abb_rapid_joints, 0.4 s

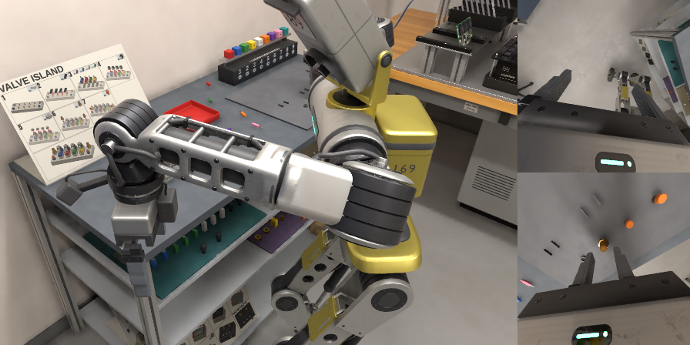R joints 80 128 -96 70 -79 79 7, 12 -722 86, 0 0 -100, -92 -40 0, 35. L joints -14 124 28 95 124 -96 20, 385 383 317, 0 0 -100, 0 -100 0, 110. Torso joints 384. Base. Camera 232 852 805, 0 -81 -59, -100 0 1
T_ROB_R: MoveAbsJ [79.6,128.3,-96.0,70.5,-78.9,78.8,7.0], vmax, fine, tool0;
T_ROB_R: g_MoveTo 34.9;
T_ROB_L: MoveAbsJ [-14.3,124.3,27.9,94.9,124.1,-96.3,19.6], vmax, fine, tool0;
T_ROB_L: g_MoveTo 110.0;
Set_torso [383.7];
Set_base [0.0,0.0,0.0];

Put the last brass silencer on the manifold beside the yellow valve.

T_ROB_R: MoveAbsJ [80.0,128.2,-97.0,70.4,-78.9,78.1,7.2], vmax, fine, tool0;
Set_base [0.0,-0.1,0.0];
